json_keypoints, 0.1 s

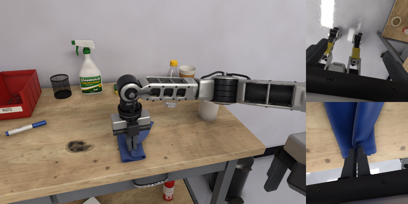R 530 -447 946, -1 1 -100, -100 -4 1, 4. L 335 -65 1111, 0 0 -100, 0 -100 0, 110. Camera 596 43 1407, -22 -83 -51, -97 25 2
{"right": {"points": [531.1, -448.1, 1066.1, 542.2, -446.7, 946.0, 517.8, -447.7, 946.2]}, "left": {"points": [335.3, -65.2, 1230.8, 335.4, -130.3, 1110.9, 335.3, -0.3, 1110.8]}}

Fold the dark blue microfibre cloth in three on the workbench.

{"right": {"points": [533.9, -447.2, 1055.1, 543.3, -446.5, 935.1, 523.3, -447.2, 935.2]}, "left": {"points": [335.0, -65.4, 1230.9, 335.1, -130.4, 1110.9, 335.1, -0.4, 1110.9]}}
